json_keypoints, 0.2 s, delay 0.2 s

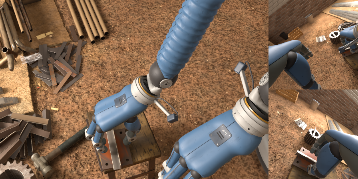R 791 -270 246, 5 -1 -100, 97 -23 5, 53, tips 26 36 198, 42 115 200, 12 115 199, -19 64 106. L 674 -2 431, 0 0 -100, -100 0 0, 154, tips 26 17 196, 37 -167 198, 7 -168 200, -22 -169 194. Camera 976 305 1259, -26 -57 -78, -91 42 -1
{"right": {"points": [785.4, -268.9, 366.0, 755.8, -261.8, 244.3, 826.6, -278.8, 248.0], "thumb": [26.3, 35.9, 197.8], "index": [41.8, 114.6, 199.7], "middle": [11.6, 114.8, 199.5], "ring": [-18.5, 64.3, 106.3]}, "left": {"points": [674.3, -1.8, 550.9, 587.2, -1.5, 431.1, 760.8, -1.7, 430.7], "thumb": [26.4, 17.3, 196.4], "index": [37.1, -167.1, 198.5], "middle": [7.1, -167.7, 199.6], "ring": [-22.1, -168.5, 193.7]}}

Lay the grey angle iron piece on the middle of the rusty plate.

{"right": {"points": [771.9, -276.3, 431.4, 702.0, -262.6, 309.4, 848.1, -291.8, 313.5], "thumb": [26.3, -6.3, 197.9], "index": [41.9, 155.1, 199.9], "middle": [11.1, 157.2, 199.6], "ring": [-18.6, 64.3, 106.4]}, "left": {"points": [674.1, -1.5, 551.1, 587.2, -1.5, 431.2, 760.8, -1.5, 431.0]}}
